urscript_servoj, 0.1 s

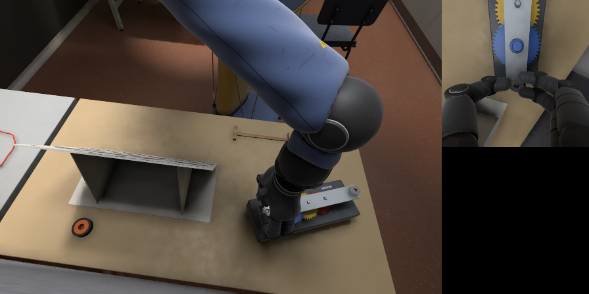R joints 20 100 -37 96 -72 7 136, 484 -849 922, 1 -1 -100, 73 -68 1, 11, tips 0 -19 158, 15 13 159, -15 16 160. Torso joints 721. Base. Camera 464 -1059 1472, -29 45 -85, 80 59 4
servoj([0.3530, 1.7454, -0.6476, 1.6785, -1.2565, 0.1191, 2.3671])
rq_move(237)
set_thumb([0.000, -0.019, 0.158])
set_index([0.015, 0.013, 0.159])
set_middle([-0.015, 0.016, 0.160])
set_torso([0.721])
set_base([0.000, 0.000, 0.0000])

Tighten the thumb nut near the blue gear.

servoj([0.3552, 1.7423, -0.6458, 1.6766, -1.2621, 0.1178, 2.4007])
rq_move(255)
set_thumb([0.000, -0.005, 0.150])
set_index([0.015, 0.006, 0.156])
set_middle([-0.015, 0.002, 0.152])
set_base([0.000, 0.000, -0.0002])
